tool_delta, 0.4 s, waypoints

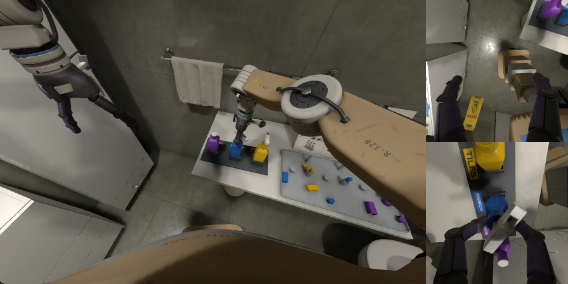R 122 522 419, -1 100 -1, -40 -1 -92, 28, tips 0 -23 145, 0 22 146. L -267 260 242, 0 100 0, 100 0 3, 126, tips 0 75 146, 0 -74 147. Base. Camera 685, 0 79 61, 100 0 0

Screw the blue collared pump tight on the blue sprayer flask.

R500500500501500603485t500526488i500460479 L500500500500500500500 B500500500
